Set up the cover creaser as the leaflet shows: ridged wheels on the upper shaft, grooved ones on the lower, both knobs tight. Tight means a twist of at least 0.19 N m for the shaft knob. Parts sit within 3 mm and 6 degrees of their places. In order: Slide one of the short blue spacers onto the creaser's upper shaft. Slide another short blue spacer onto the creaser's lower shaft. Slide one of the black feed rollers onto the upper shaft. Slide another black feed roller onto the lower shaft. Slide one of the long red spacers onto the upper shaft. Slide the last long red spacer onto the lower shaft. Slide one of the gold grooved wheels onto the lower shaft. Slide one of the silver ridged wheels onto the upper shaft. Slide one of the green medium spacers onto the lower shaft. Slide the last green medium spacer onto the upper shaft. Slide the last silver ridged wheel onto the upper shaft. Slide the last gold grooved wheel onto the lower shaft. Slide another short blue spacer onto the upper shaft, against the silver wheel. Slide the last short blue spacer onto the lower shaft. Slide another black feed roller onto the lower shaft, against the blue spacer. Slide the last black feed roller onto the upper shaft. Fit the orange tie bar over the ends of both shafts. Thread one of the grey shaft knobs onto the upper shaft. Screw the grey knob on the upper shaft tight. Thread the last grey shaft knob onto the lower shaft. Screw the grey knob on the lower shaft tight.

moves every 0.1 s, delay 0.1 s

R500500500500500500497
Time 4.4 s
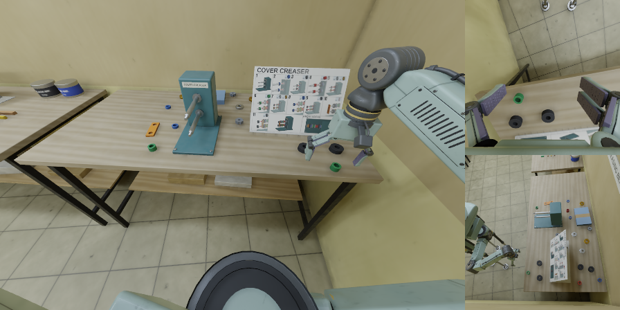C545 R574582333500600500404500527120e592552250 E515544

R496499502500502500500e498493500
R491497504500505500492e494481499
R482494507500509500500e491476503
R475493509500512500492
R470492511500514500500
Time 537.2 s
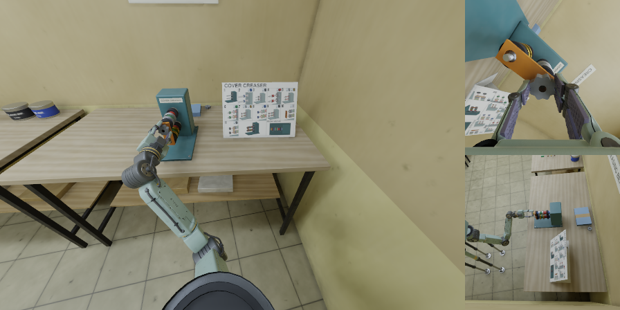C540 R429583393494500600448415497042e480653298 E488540

R500500499498500542500
R500500499497500541500
R500500500498500541500
R500500500498500542500
R500500500497500542500
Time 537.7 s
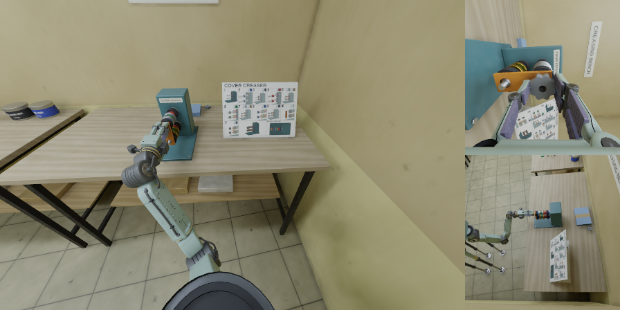C540 R429583393494500600520402502042e475654294 E488540

R500500500498500537500
R500500500499500522500
hold
hold
R500500500500500500522
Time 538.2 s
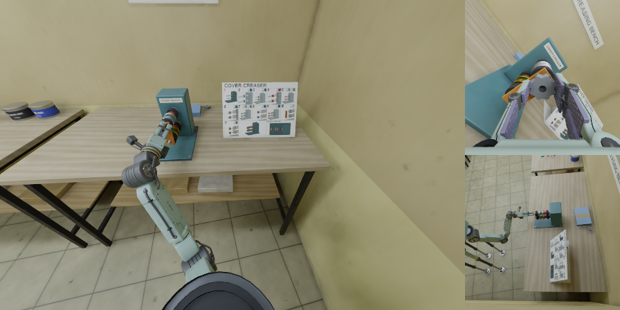C540 R429583393494500600558419504042e473654293 E488540

hold
hold
hold
hold
hold
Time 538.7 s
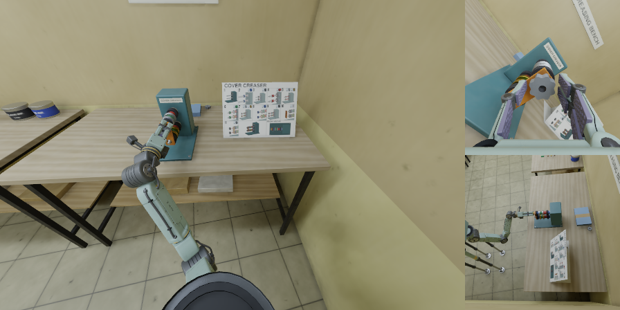C540 R429583393494500600558419504064e473654293 E488540

hold
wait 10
R500499500500500496500
R500498500501500485500
R500499500502500474500
R500500500502500468500
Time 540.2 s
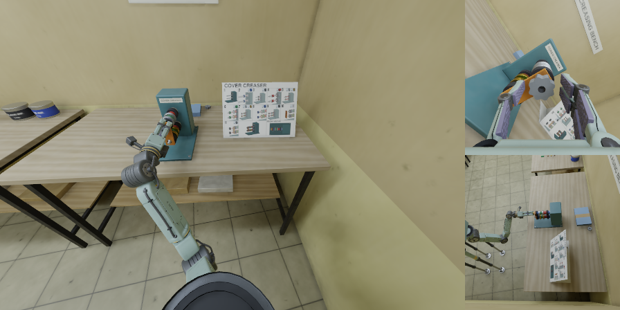C540 R429583393494500600542409503064e474654294 E488540

R500500500502500467500
R500500500502500467500
R499501500502500468500
R500501500502500468500
R500500500502500467500
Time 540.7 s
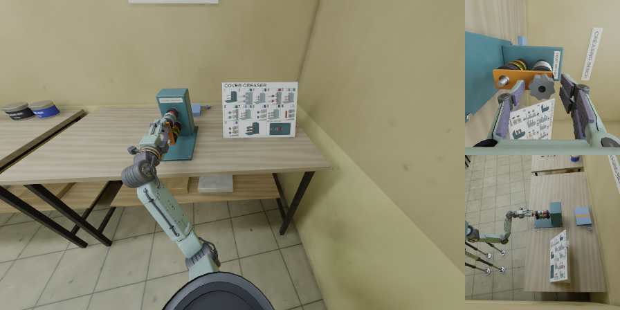C540 R429583393494500600485401499064e477653295 E488540

R501500500501500468500
R501500500501500468500
R500500500502500467500
R500500500502500468500
R500500500502500468500
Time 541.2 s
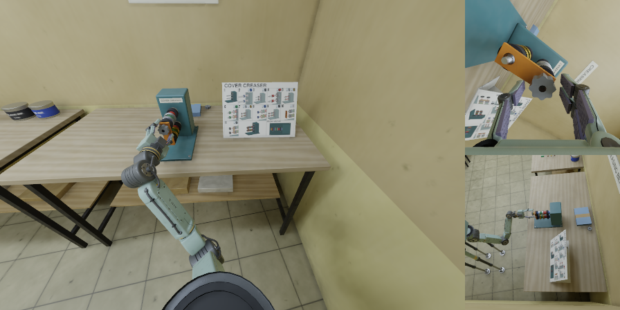C540 R429583393494500600433426496064e480653298 E488540

R500500500502500468500
R500500500502500468500
R500500501502500467500
R500500500502500468500
R500500500502500468500
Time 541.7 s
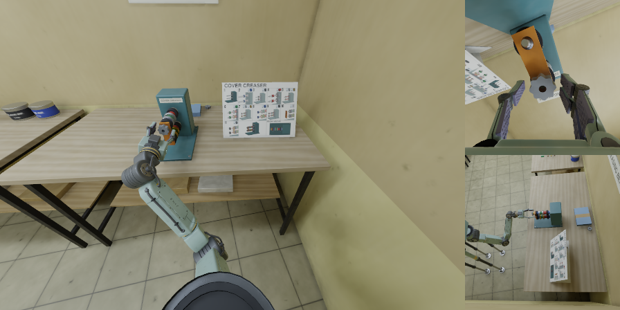C540 R429583393495500600403475495064e483652300 E488540

R500500500502500468500
R500500500501500468500
R499501500501500468500
R500500500502500468500
R500500500502500468500
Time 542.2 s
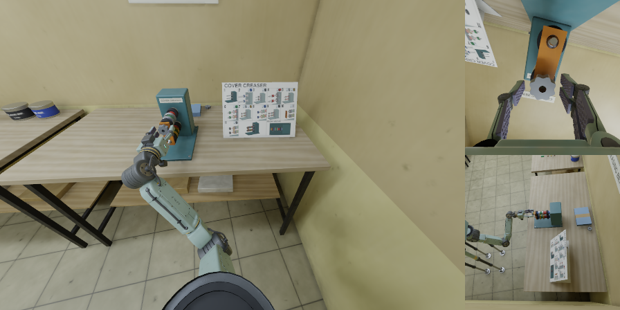C540 R429584393494500600406532495064e487650303 E488540

R500499500502500468500
R500500500502500467500
R500500500502500468500
R500500500501500471500
R500500500501500483500
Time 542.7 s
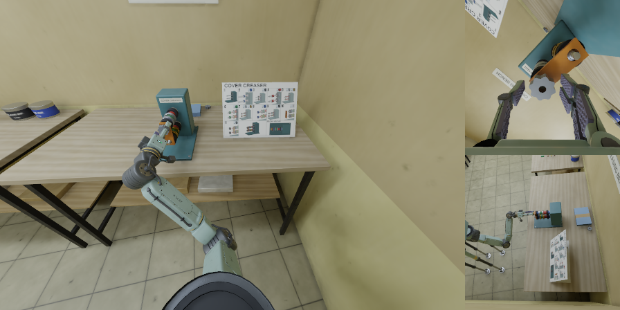C540 R429583392494500600438578497064e491648307 E488540

hold
hold
hold
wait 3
R500500500500500500460
R499500500500500500460
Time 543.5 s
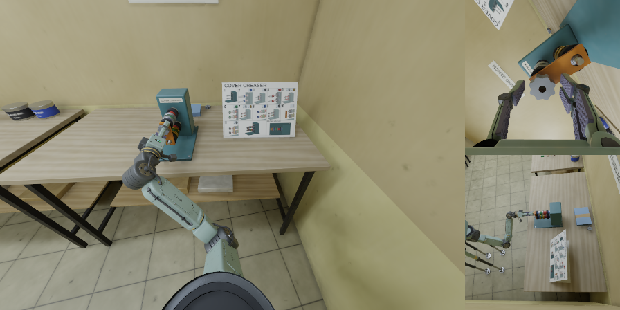C540 R429583392494499600442581497064e491648307 E488540

R499500500500500500460
R500500500500500500460
R501500500500500500460
R500500500500500500460
R500500500499500500490
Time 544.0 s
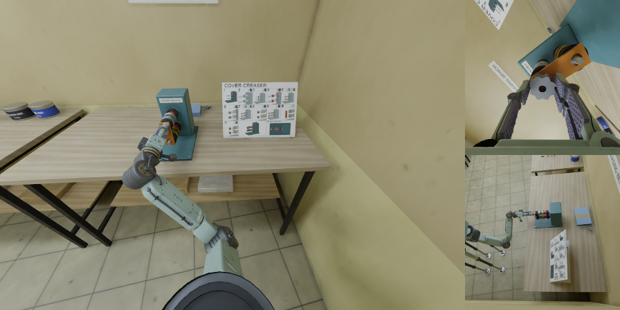C540 R429583393494499600442581497043e491648307 E488540

R500500500499500500490
R500500500500500500490
hold
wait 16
R500500500500500505500
R500500500499500520500
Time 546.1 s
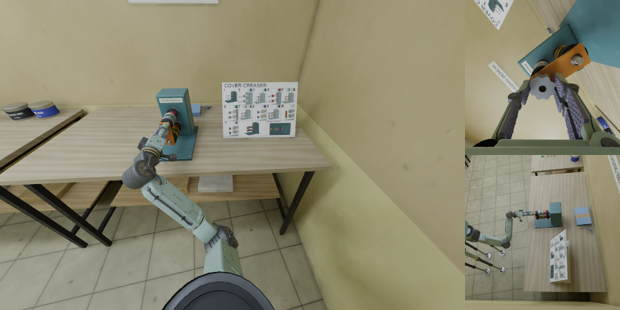C540 R429583392494499600440580497042e491648307 E488540

R500500500498500534500
R500500500498500541500
R500500500498500541500
R500500500498500541500
R500500500498500542500
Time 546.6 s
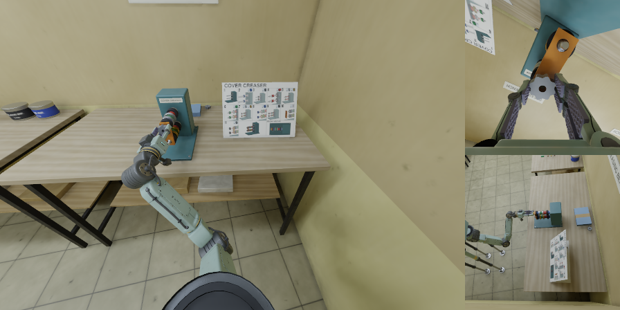C540 R429583393495500600405531495042e485651302 E488540

R500500500498500542500
R500500500498500543500
R500500500498500542500
R500500500498500542500
R500500500498500541500
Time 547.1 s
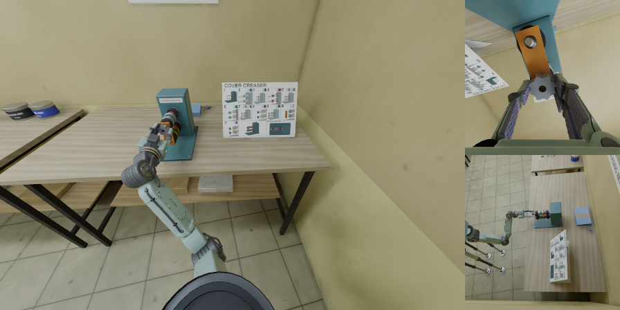C540 R429583393494500600409458495042e479653298 E488540

R500500500498500542500
R500500500497500542500
R500500500497500542500
R500500500498500543500
R500500500498500542500
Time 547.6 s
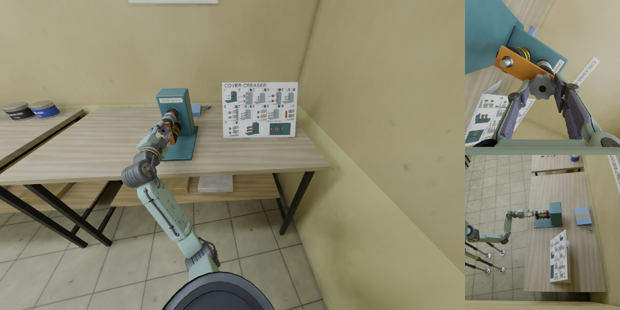C540 R429583393494501600462408498042e475654294 E488540

R500500500497500542500
R500500500497500542500
R500501500498500541500
R500501500498500542500
R500500500498500537500
